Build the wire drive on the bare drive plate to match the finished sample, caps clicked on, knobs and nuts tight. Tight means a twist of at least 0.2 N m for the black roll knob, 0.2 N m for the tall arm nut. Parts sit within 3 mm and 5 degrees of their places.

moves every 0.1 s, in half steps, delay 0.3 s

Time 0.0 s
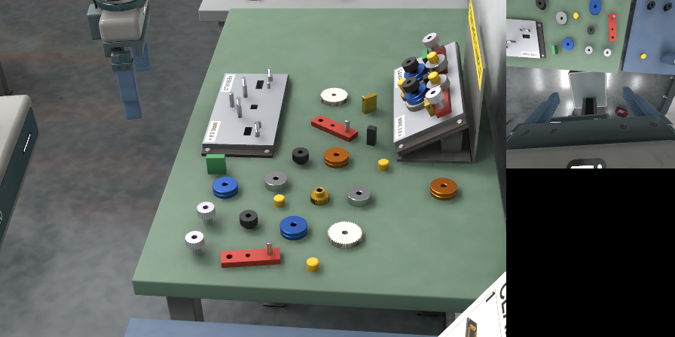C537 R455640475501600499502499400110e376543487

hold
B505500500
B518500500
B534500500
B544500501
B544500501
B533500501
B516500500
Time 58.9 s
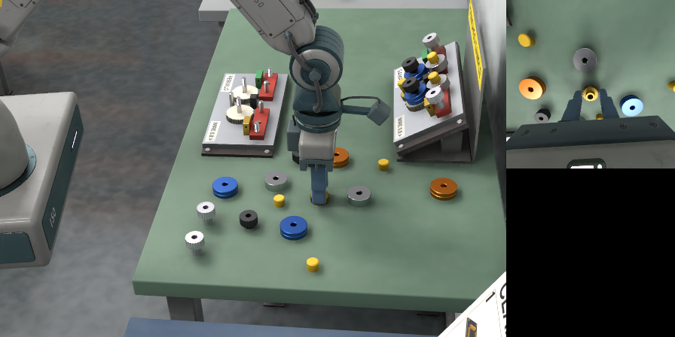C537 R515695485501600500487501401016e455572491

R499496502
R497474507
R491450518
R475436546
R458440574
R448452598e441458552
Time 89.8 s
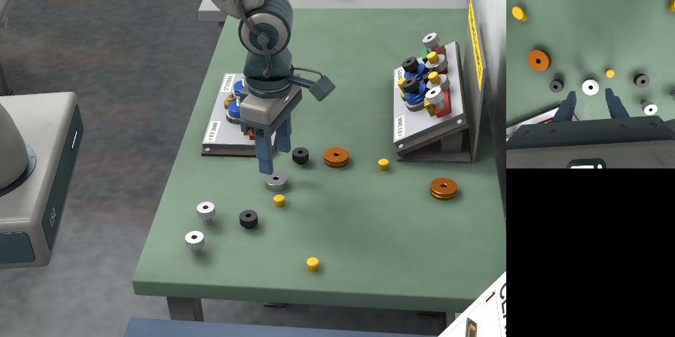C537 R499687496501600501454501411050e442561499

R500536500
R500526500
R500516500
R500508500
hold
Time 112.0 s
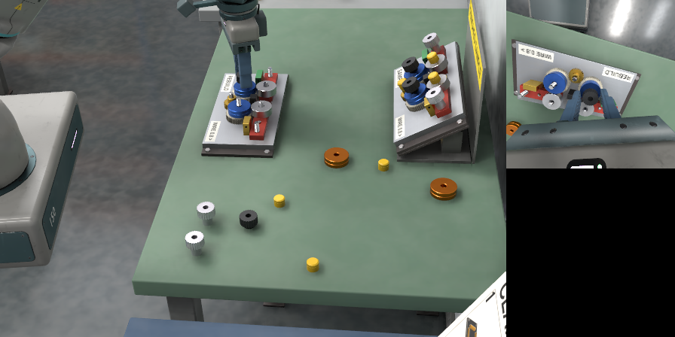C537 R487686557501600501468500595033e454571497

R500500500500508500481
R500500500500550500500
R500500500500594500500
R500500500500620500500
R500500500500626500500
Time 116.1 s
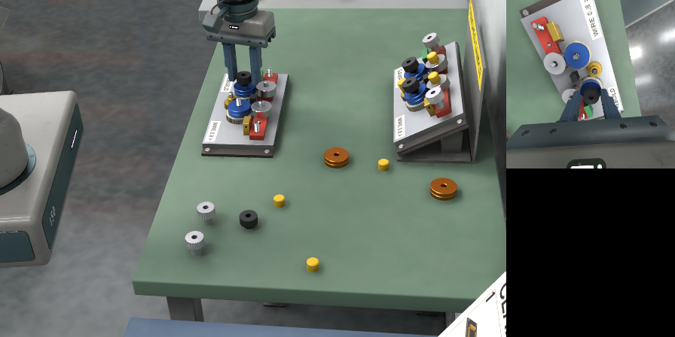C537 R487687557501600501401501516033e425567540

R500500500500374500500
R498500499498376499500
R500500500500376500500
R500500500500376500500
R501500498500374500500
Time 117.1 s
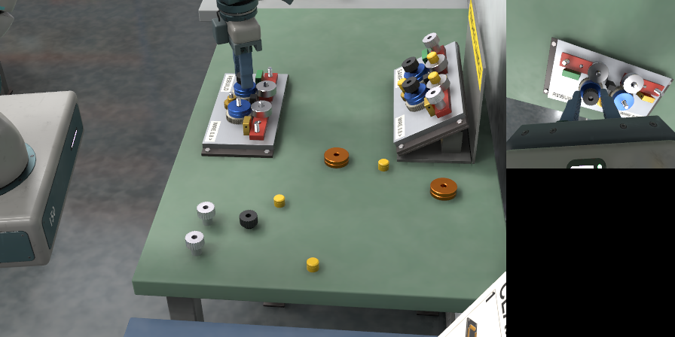C537 R486687557501600501547500412033e437564521

R500500500500376500500
R500500500500376500500
R500500500501376498500
R498500499501376498500
R498500499500374500500
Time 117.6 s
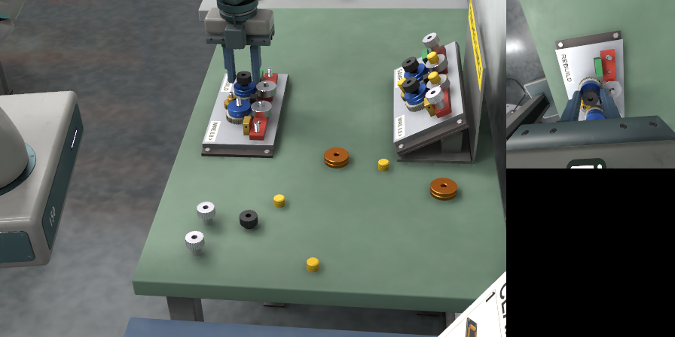C537 R487687557501600501600499502033e444565512

R500500500500374500500
R500500500500376500500
R498500499500376500500e523514468
R500500500500374500500
R500500500500382500500
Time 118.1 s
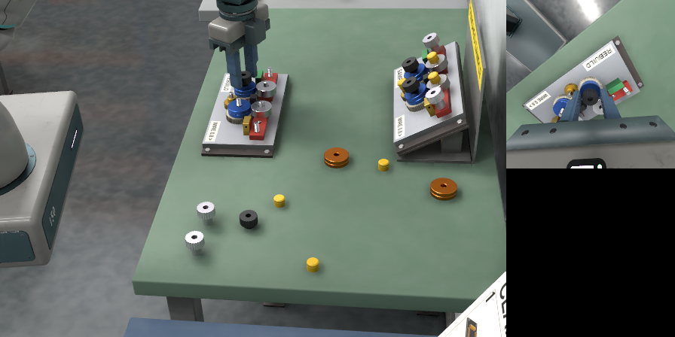C537 R487687557501600501543499590033e450568503

R501500498500424500500
hold
hold
R499500502500500500500
R500500500500508500481
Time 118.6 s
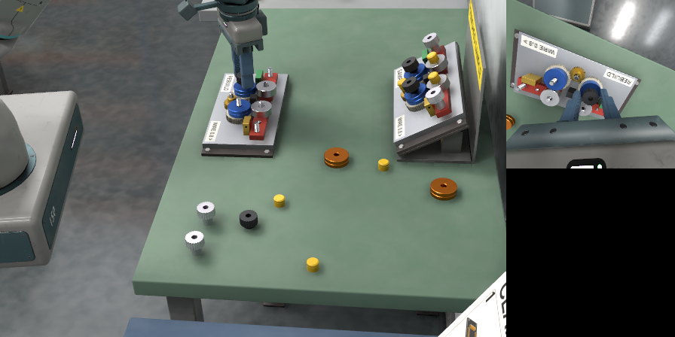C537 R487686557501600501466500594033e455571497

R500500500500550500500
R500500500500596500500
R499500502500620500500
R499500502500624500500
R500500500500626500500
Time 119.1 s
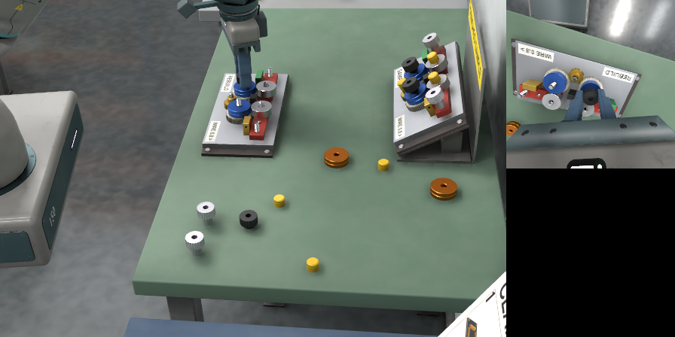C537 R487687557501600501499499600024e453570500

R500500500500626500500
R500500500500626500500
R500500500500626500500
R500500500500626500500
R500500500500624500500
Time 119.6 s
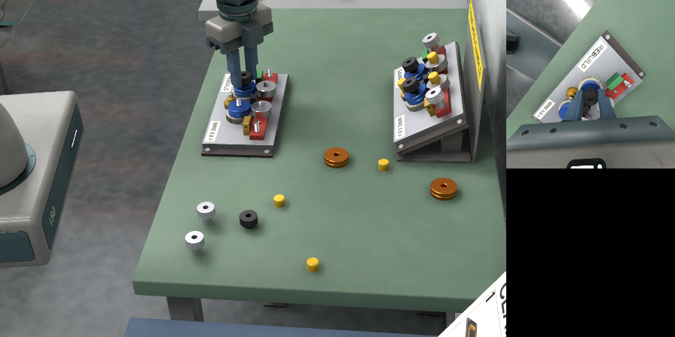C537 R487687557501600501589499546024e446566509

R500498500500624500500
R500498500500626500500
R500498500500626500500
R502498501500624500500
R502498501502624501500
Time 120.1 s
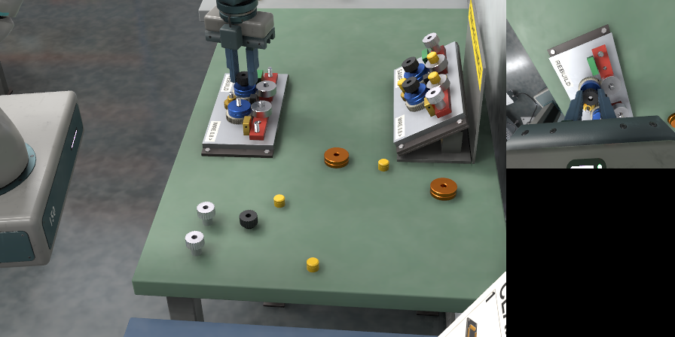C537 R487687557501600501581500441024e440564518

R502498501502626501500
R502498501502626501500
R502498501502626501500
R502498501502624501500
R502498501502624501500
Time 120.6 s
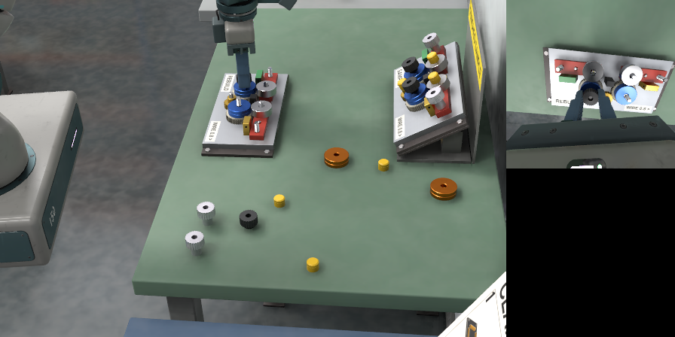C537 R486687557501600501483501401024e434564527

R502498501500626500500
R502498501500626500500
R502498501500626500500
R502498501500624500500
R502498501500624500500
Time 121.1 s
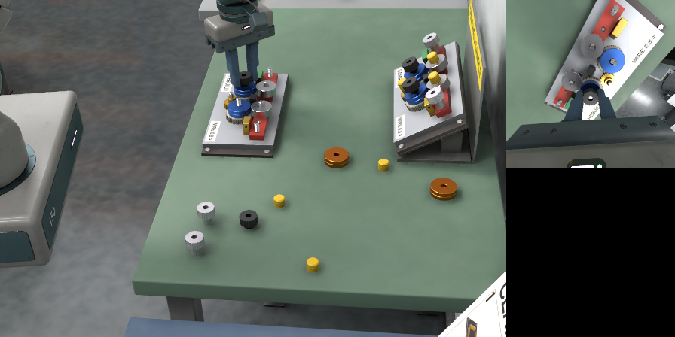C537 R486687557501600501404501471024e428565535

R502498501500616500500
R504498501500576500500
R504498501500532500500
hold
hold
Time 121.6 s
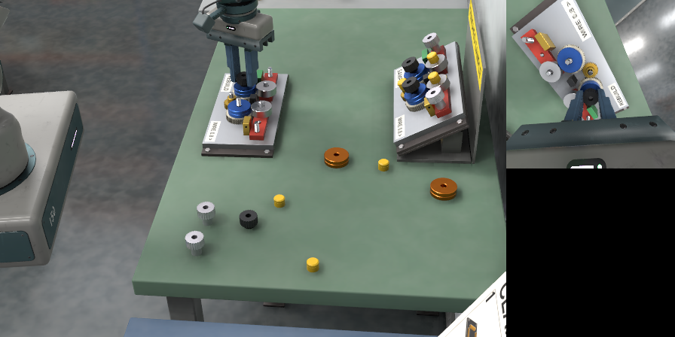C537 R486687557501600500424500564024e422569544

R500500500500500500500
hold
hold
hold
R502500501500448500510
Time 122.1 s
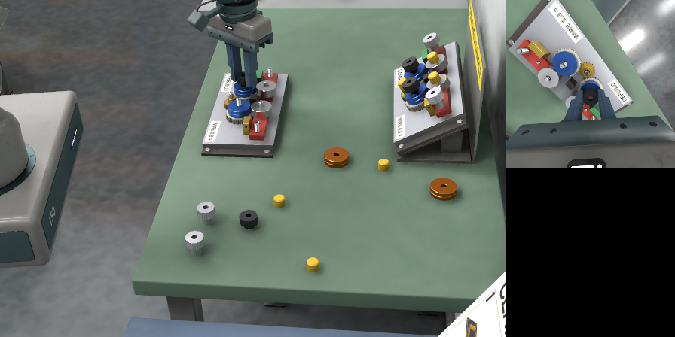C537 R486687557501600500425500566024e422569544

R502498501501398498509
R502498501501374498500
R500498500500374500500
R498500499498374499500
R500500500500374500500
R499500497500376500500
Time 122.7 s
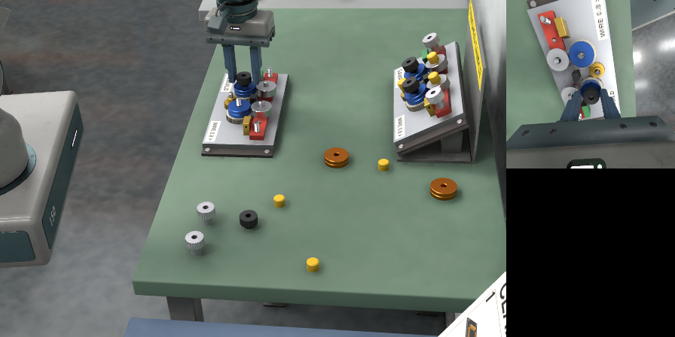C537 R486687557502600501400501505033e426566537

R501500498500376500500
R500500500498376499500
R500500500498374499500
R500500500500374500500
R500500500500376500500
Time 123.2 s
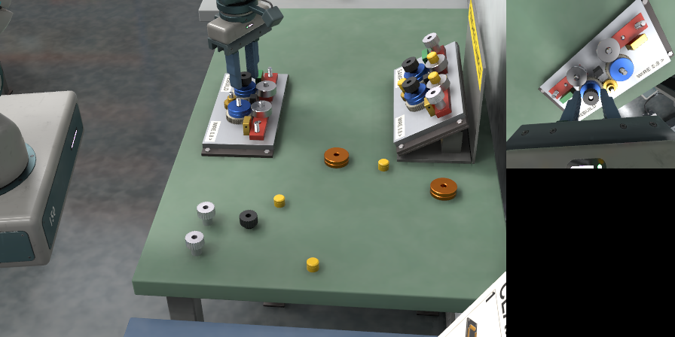C537 R487687557501600501451501413033e433564528

R500500500500376500500
R498500499498376499500
R498500499498374499500
R498500499500374500500
R500500500500376500500
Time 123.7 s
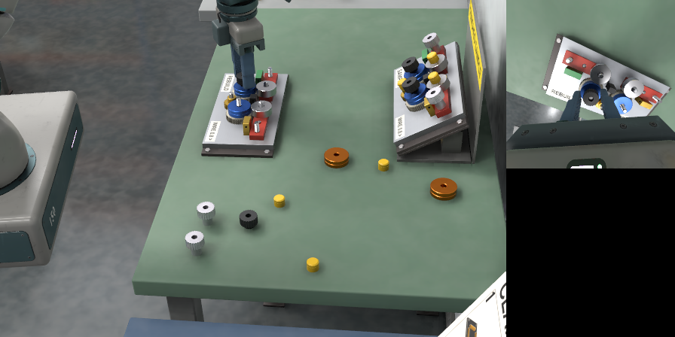C537 R487687557501600501556500417033e439564519

R501500498500376500500
R500500500500376500500
R500500500500374500500
R500500500500374500500
R500500500500376500500
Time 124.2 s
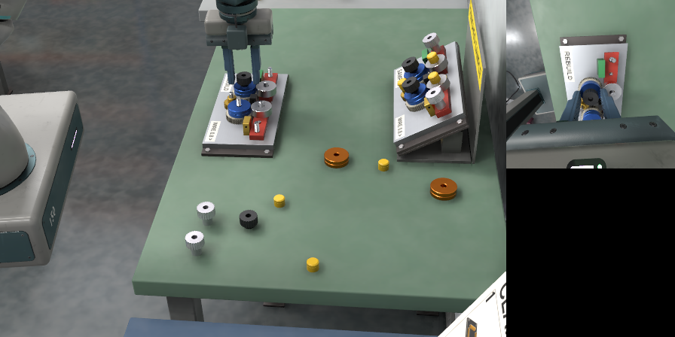C537 R487687557501600501599499513033e445565510

R498500499500376500500
R500500500500374500500
R500500500500374500500
R500500500501384498500e522516472
R498500499501426498500
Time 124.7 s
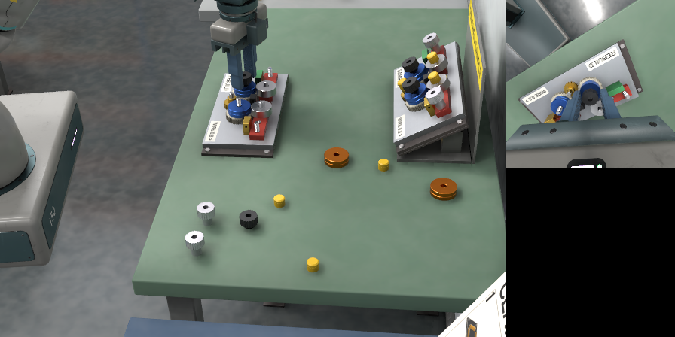C537 R487687557501600501532499595033e453569500

R498500499500470500500
hold
R502500501500500500500
R500500500500508500481
R500500500500548500500
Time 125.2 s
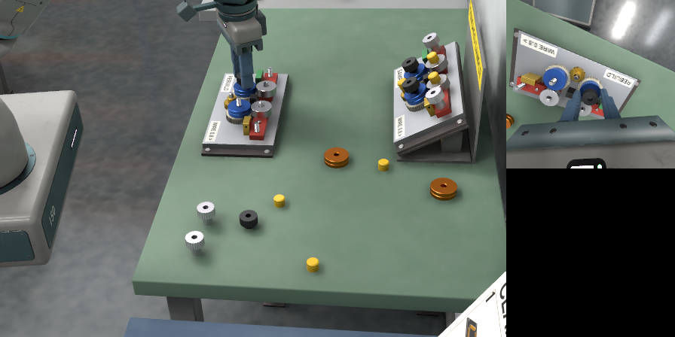C537 R487687557501600501466500594033e456572496

R499500502500592500500
R499500502500616500500
R499500502502622501500
R499500502502622501500
R499500502500622500500
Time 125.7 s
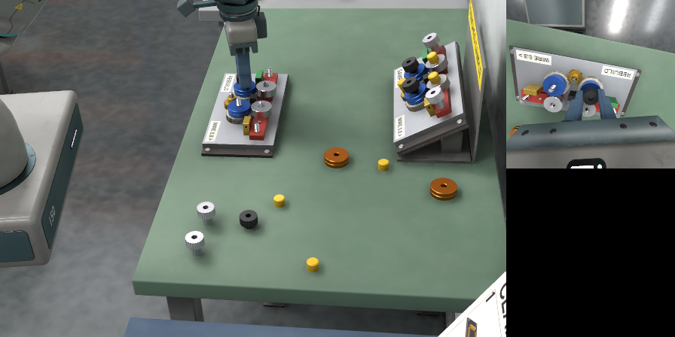C537 R487687557501600501508499600024e452569501

R499500502500622500500
R499500502500620500500
R499500502500620500500
R499500502500622500500
R501500503500622500500
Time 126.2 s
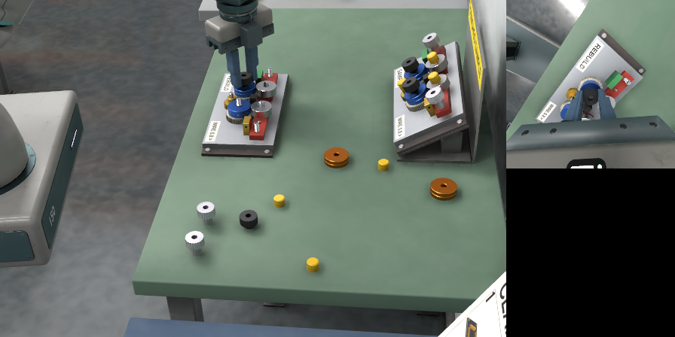C537 R487687557501600501592499540024e446565510

R501500503502622501500
R501500503502620501500
R501500503502620501500
R502500501500622500500
R502500501500622500500
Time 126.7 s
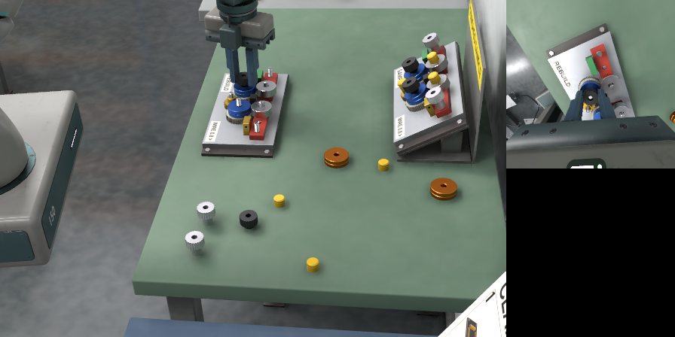C537 R486687557501600500579500439024e440564519

R502500501502622501500
R502500501502620501500
R502500501500622500500
R502498501500618500500
R502498501501598498500
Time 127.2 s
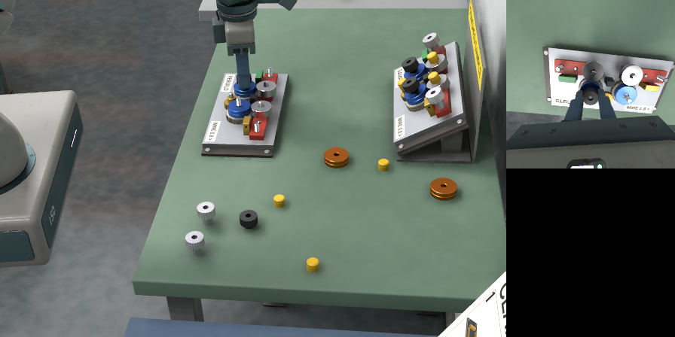C537 R486687557501600501484501401024e434564527

R502498501501578498500
R502498501500568500500
R502498501502564501500
R500500500500490500500
hold
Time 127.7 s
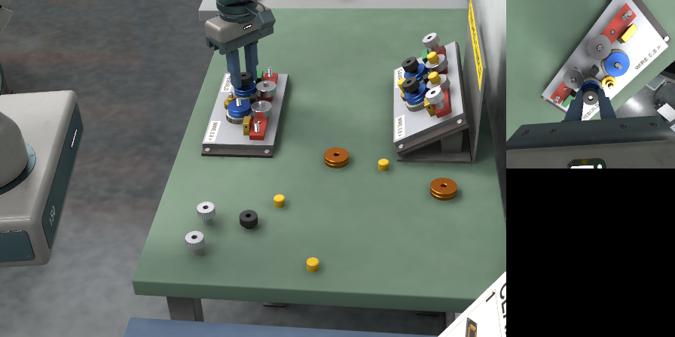C537 R486687557501600500415501448024e429565534

hold
hold
hold
R501500498500530500500
R500500500500564500500
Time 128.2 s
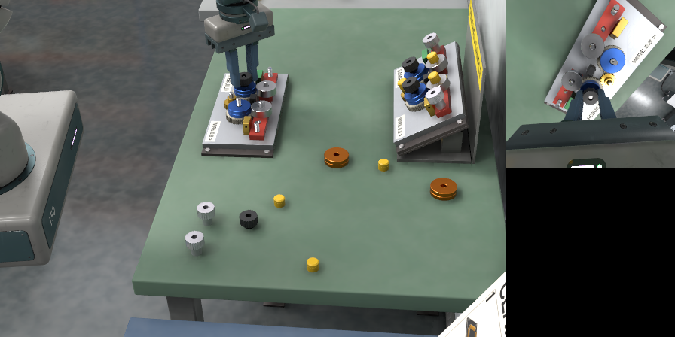C537 R486687557501600500413501450024e429565533

R500500500500576500500
R500500500501566498500
R500500500501542498500
hold
hold
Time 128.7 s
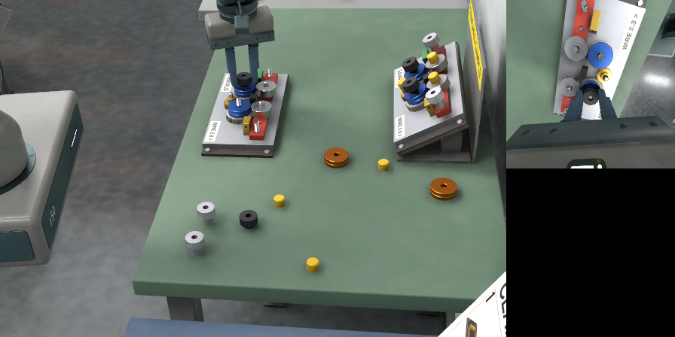C537 R486687557501600500400501491026e427566537

hold
R500500500500500500515
hold
hold
hold
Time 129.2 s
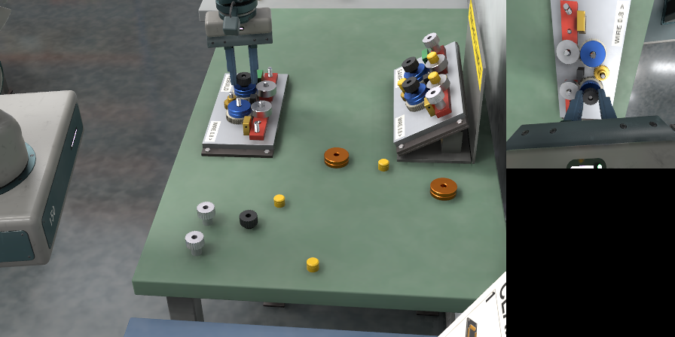C537 R486687557501600500400501499040e426566538

R501486498
R501464498
R500454485502492501500
R499464459502478501500
R502478423500460500500
R502488397500444500500
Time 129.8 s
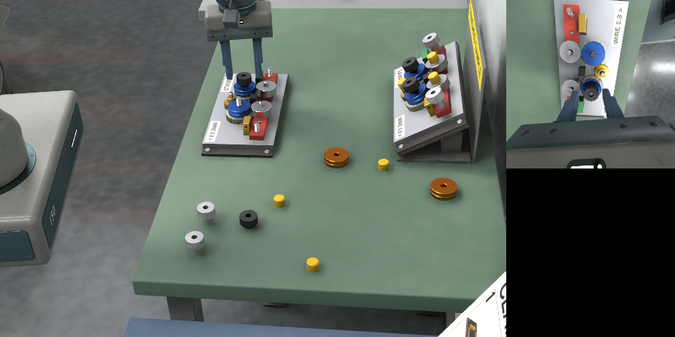C537 R486681556501600501400501497040e424563535

R501494382499434502500
R502500376499432502500
R504504377500432500500
R502506376500430500500
R502508376498430499500
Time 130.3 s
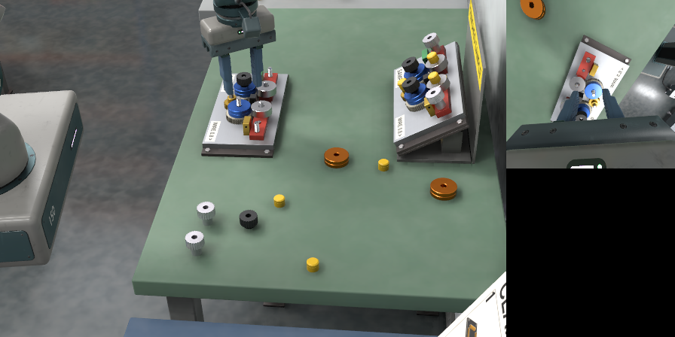C537 R487678531501600501413501451040e427556518

R501510378498432499500
R503512379500432500500
R503514379500432500500
R504518381501434498500
R502520391501438498500
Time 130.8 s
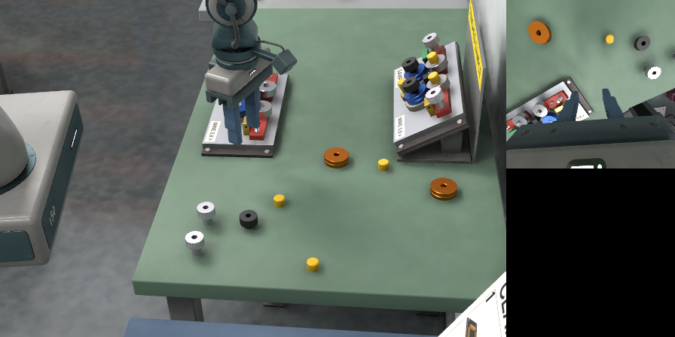C537 R488681499501600501456501410040e431554500

R501520410500448500500
R502522434498462499500
R502518462498478499500
R500510485
hold
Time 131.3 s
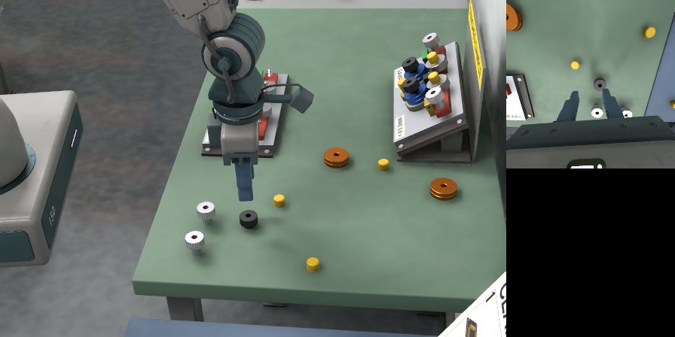C537 R488686474501600501504501400040e437556485

hold
hold
R500516500
R500530500
R497540501
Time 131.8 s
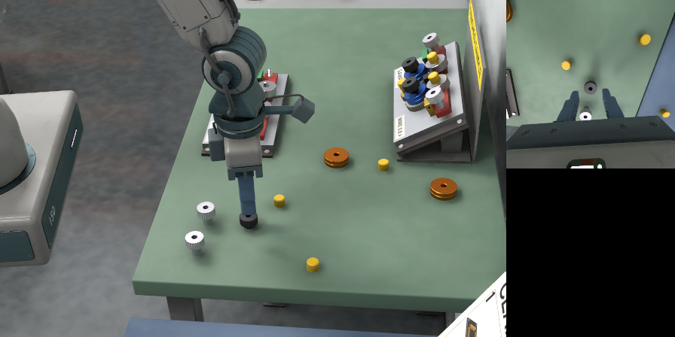C537 R488687472501600501507501400040e438557484

R498538499
R498532499
R500522500
hold
R500502500
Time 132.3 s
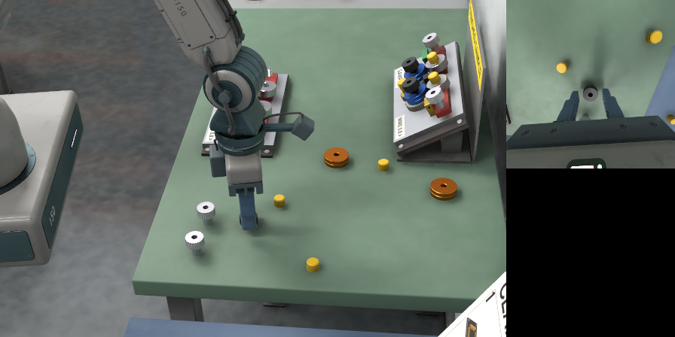C537 R488696472501600501507501400040e444561482

hold
hold
R500500500500500500477
hold
hold
hold
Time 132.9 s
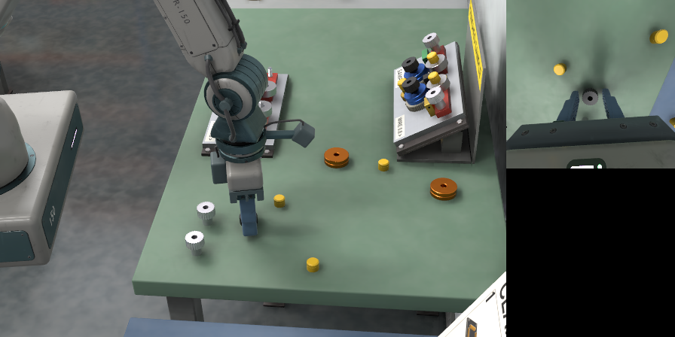C537 R488697472501600501507501400026e445562482

R500484504500496500500
R499458513500492500500
R498438538500476500500
R494434575500452500500
R495442605500430500500
R493456620500420500500
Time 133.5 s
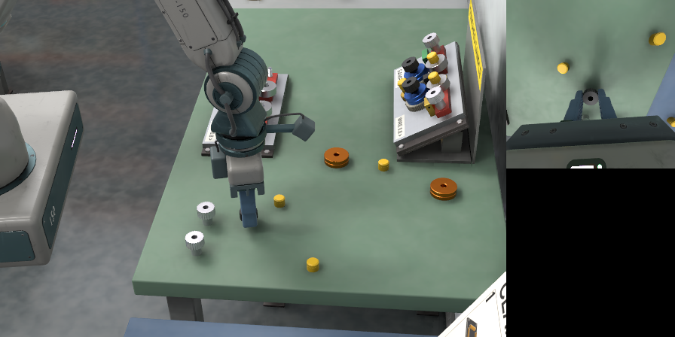C537 R488692473501600501511501401025e439558484

R491470626500416500500
R492478628500416500500
R492484628500416500500
R494488629500414500500
R493496626500416500500
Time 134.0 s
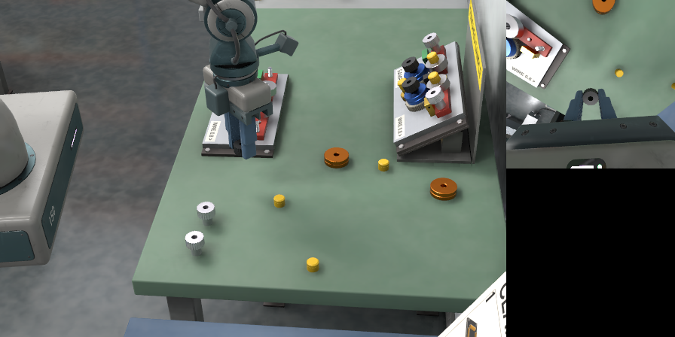C537 R486680502501600500569500428025e431553493

R493504620501422498500
R494512597503436499500
R496520565502456501500
R499520536502476501500
R499512514500490500500
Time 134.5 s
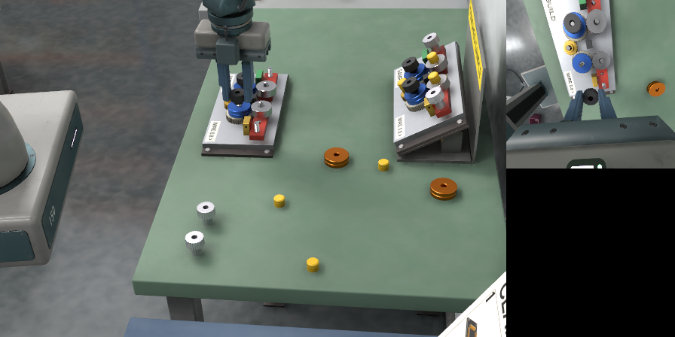C537 R485678534501600500600499491025e434556501

hold
hold
hold
hold
hold
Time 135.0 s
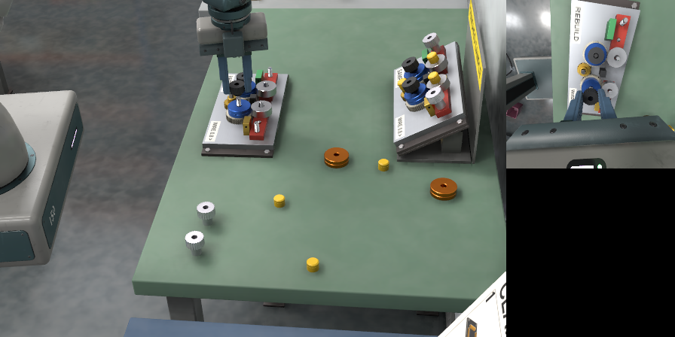C537 R484681541501600501600499508025e437558503

R501504498
R503508499
R503510499
R500510500
R500510500
R500512500e502504512
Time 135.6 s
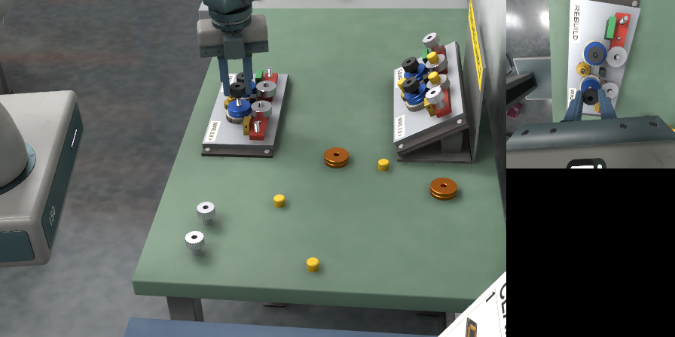C537 R484683540501600501600499507025e438558504

R500514500e502504512
R500512500
R501508498
hold
hold
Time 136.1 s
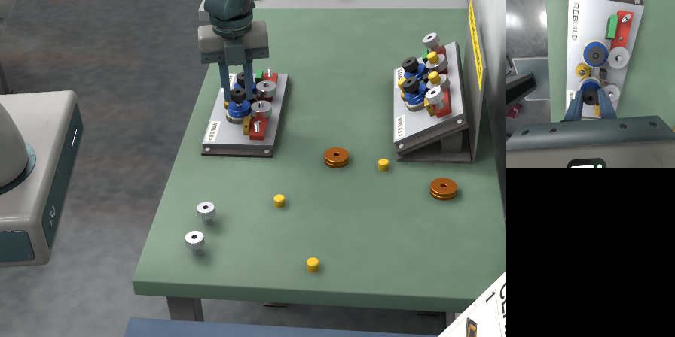C537 R484686541501600501600499507025e439559506

R501502498501544498500
R500500500501590498500
R500500500500614500500
R500500500500614500500
R500500500500614500500
R500500500500614500500
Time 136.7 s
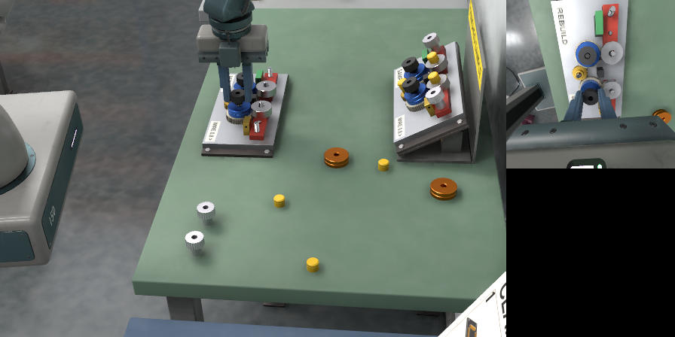C537 R484686541501600501595499468025e437559509

R500500500500614500500
R500500500502614501500
R500500500502614501500
R500500500502614501500
R502500501502612501500
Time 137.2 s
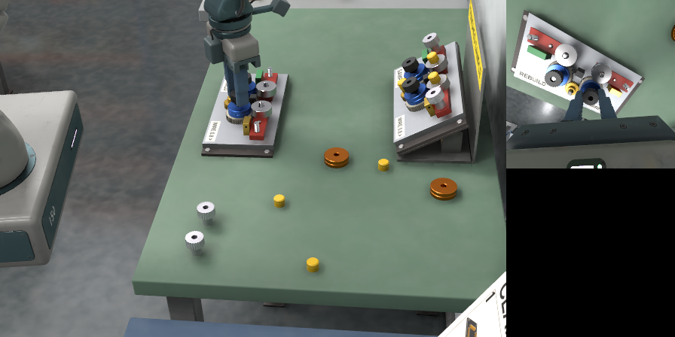C537 R484686541501600500524500403025e432559517

R502500501502614501500
R502500501502614501500
R502500501502614501500
R502500501500614500500
R502500501500614500500
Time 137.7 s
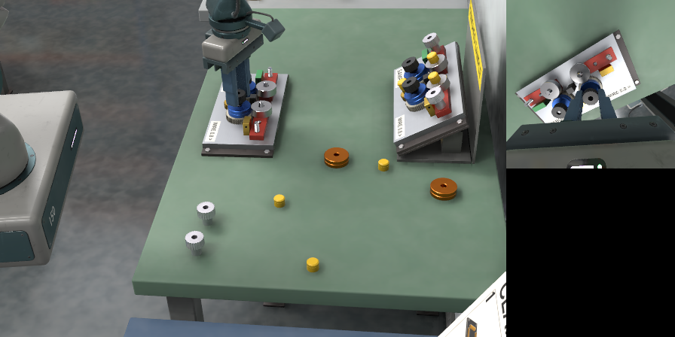C537 R484686541501600501423501436025e428560525

R502498501500614500500
R502498501502614501500
R504498501502614501500
R504498501500606500500e479518543
R504498501501568498500
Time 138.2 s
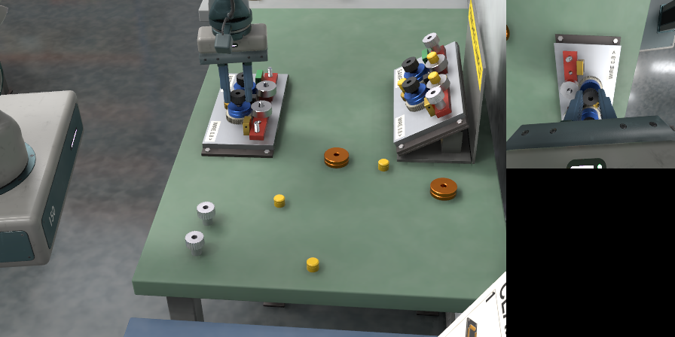C537 R484686541501600501405500531025e424562534

R504498501501528498500
hold
hold
R500500500500500500500
hold
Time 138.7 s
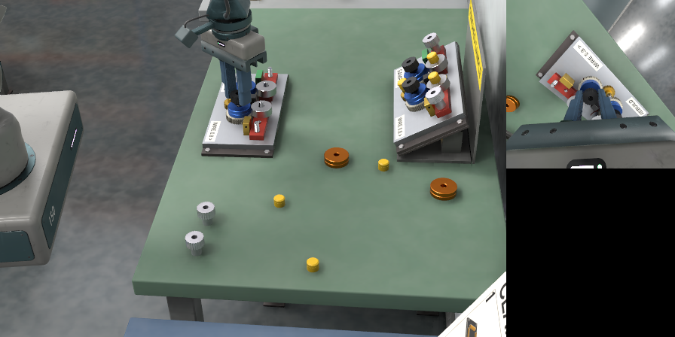C537 R484686541501600501432500573025e421565540

hold
hold
R502500501500448500510
R502500501498398499508
R503500499498374499500
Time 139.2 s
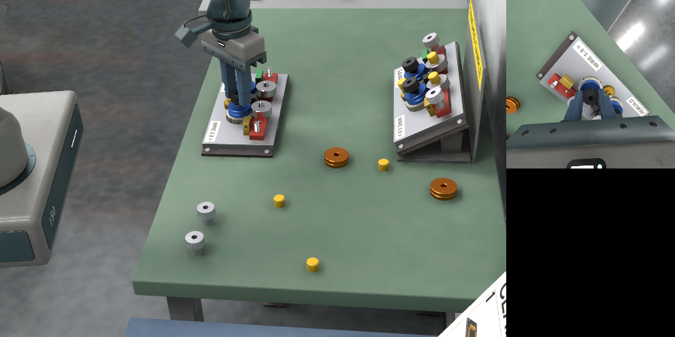C537 R484686541501600501432500574025e421565540

R500498500500374500500
R500498500500376500500
R501500498501376498500
R498500499500376500500
R498500499498374499500
